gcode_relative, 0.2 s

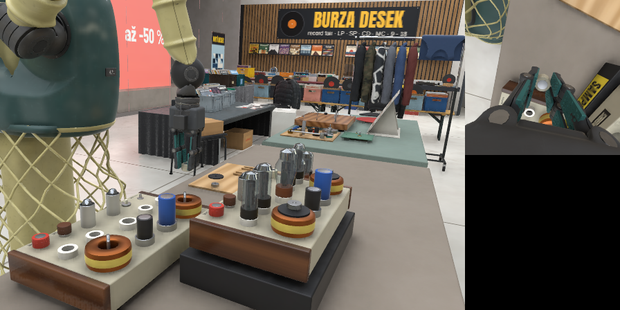R 581 -242 143, 0 0 -100, 100 -7 0, 25. Base. Camera 941 -1129 409, -25 94 -25, 96 27 4

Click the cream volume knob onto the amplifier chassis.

G91 G1 X-24.3 Y-36.6 Z5.3 A0.0 B0.0 C0.0 S0.0
